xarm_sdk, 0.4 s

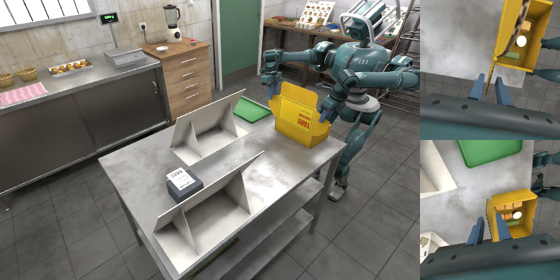R 579 -158 1021, 5 24 -97, -100 4 -4, 26. L 590 148 1023, 2 -24 -97, -100 4 -3, 25. Base. Camera 1543 588 1634, -46 -65 -60, -79 61 -6
right.set_servo_cartesian([578.7, -157.8, 1021.4, -177.4, 13.9, -91.6])
right.set_gripper_position(202)
left.set_servo_cartesian([590.1, 147.9, 1023.4, -178.2, -13.8, -92.9])
left.set_gripper_position(191)
base.move(0.0, 0.0, 0.0)

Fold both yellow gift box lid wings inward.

right.set_servo_cartesian([567.5, -156.4, 1021.7, -177.1, 14.1, -94.5])
right.set_gripper_position(0)
left.set_servo_cartesian([578.9, 148.5, 1024.1, -177.8, -13.9, -90.1])
left.set_gripper_position(2)
base.move(0.0, 0.1, 0.0)
